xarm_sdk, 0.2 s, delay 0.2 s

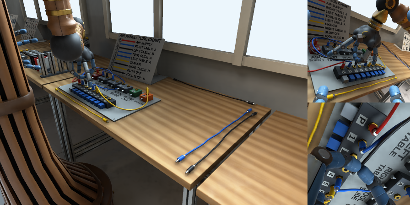R 311 105 90, 0 0 -100, 97 -24 0, 0, tips 0 -8 164, 130 0 171, 0 10 164, -121 0 175. L 122 298 244, 84 -55 2, -19 -26 95, 195, tips 0 110 179, 110 0 179, 0 -109 179, -109 0 179. Camera -220 -1006 505, 63 64 -44, 72 -70 0
right.set_servo_cartesian([310.7, 104.6, 89.6, 179.8, 0.2, 76.1])
right.set_gripper_position(0)
right.move_thumb(0.0, -8.3, 164.5)
right.move_index(129.5, 0.0, 170.7)
right.move_middle(0.3, 9.7, 164.4)
right.move_ring(-120.7, -0.3, 174.7)
left.set_servo_cartesian([122.2, 297.7, 244.0, 89.0, -18.8, 57.2])
left.set_gripper_position(850)
left.move_thumb(0.0, 109.8, 178.6)
left.move_index(110.1, 0.0, 178.6)
left.move_middle(0.0, -109.4, 179.4)
left.move_ring(-109.3, 0.0, 179.3)

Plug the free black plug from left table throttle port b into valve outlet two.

right.set_servo_cartesian([309.8, 104.6, 88.4, 179.8, 0.3, 76.1])
right.set_gripper_position(1)
right.move_thumb(0.0, -2.9, 160.3)
right.move_index(132.0, 0.0, 168.9)
right.move_middle(0.1, 1.9, 159.5)
right.move_ring(-120.8, -0.3, 174.1)
left.set_servo_cartesian([122.2, 297.6, 244.0, 89.1, -18.8, 57.1])
left.move_thumb(0.0, 110.3, 178.7)
left.move_index(110.2, 0.0, 178.5)
left.move_middle(0.0, -109.8, 179.2)
left.move_ring(-109.9, 0.0, 179.5)
